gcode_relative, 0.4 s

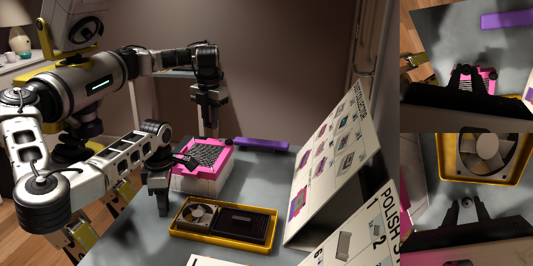R 338 -120 815, 0 0 -100, 36 -93 0, 36. L 365 172 925, 0 1 -100, 95 -31 0, 23. Base. Camera 710 -734 1351, -35 83 -43, 93 36 -6

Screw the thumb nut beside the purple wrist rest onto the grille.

T2 G91 G1 X-37.2 Y-35.5 Z5.7 A-0.3 B-0.1 C-11.2 S18.3
